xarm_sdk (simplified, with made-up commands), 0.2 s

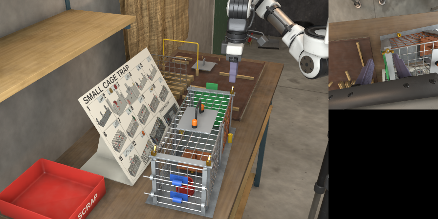R 494 163 220, 0 0 -100, -14 99 0, 46. Base. Camera 258 1240 732, 36 -78 -51, -91 -40 -2
arm.set_servo_cartesian([493.8, 162.7, 219.7, -180.0, 0.1, -172.0])
arm.set_gripper_position(353)
base.move(0.0, 0.0, 0.0)

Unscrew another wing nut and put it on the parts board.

arm.set_servo_cartesian([489.3, 175.9, 205.9, -180.0, 0.1, -173.4])
